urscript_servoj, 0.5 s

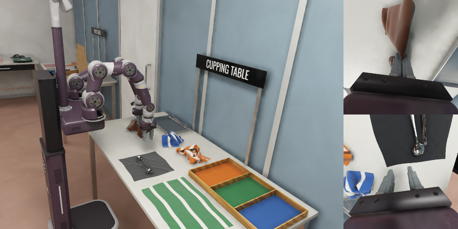R joints 5 12 64 81 1 22 -95, 393 -217 125, 0 1 -100, -100 1 0, 38. L joints -9 64 -3 95 0 24 -82, 495 123 84, -1 0 -100, 100 -1 -1, 6. Torso joints 804. Base. Camera -324 -1560 885, 52 78 -36, 84 -53 6
servoj([0.0888, 0.2154, 1.1169, 1.4165, 0.0145, 0.3893, -1.6645]) # right
rq_move(153) # right
servoj([-0.1493, 1.1169, -0.0447, 1.6558, 0.0051, 0.4168, -1.4313]) # left
rq_move(238) # left
set_torso([0.804])
set_base([0.000, 0.000, 0.0000])

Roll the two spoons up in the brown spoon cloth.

servoj([-0.1237, 1.2658, -0.0685, 1.4676, 0.0020, 0.4751, -1.4544]) # left
rq_move(240) # left
